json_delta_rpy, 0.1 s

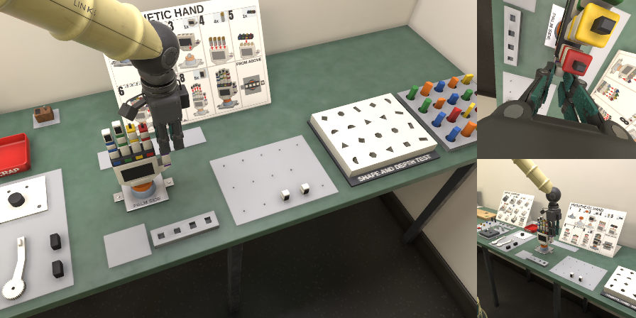R 718 -393 151, 0 0 -100, 95 30 1, 18. Base. Camera 185 -496 751, 62 -5 -78, -6 -100 2

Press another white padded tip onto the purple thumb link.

{"arm": {"grip": 0.09}}
